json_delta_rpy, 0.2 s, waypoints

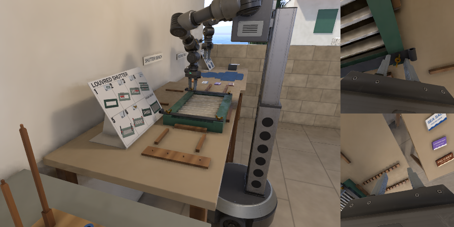R 371 -472 240, 0 0 -100, -29 -96 0, 54. L 382 -45 78, 0 0 -100, 86 -51 0, 37. Base. Camera 31 1357 446, 32 -87 -37, -94 -35 0

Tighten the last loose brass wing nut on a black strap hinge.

{"right": {"position": {"x": 0.3, "y": 0.1, "z": -0.1}}, "left": {"position": {"x": -0.6, "y": 1.6, "z": -0.1}, "rotation": {"roll": 0.0, "pitch": 0.0, "yaw": 0.1}}, "base": {"forward": 0.1, "left": 0.0, "turn_left": 0.0}}
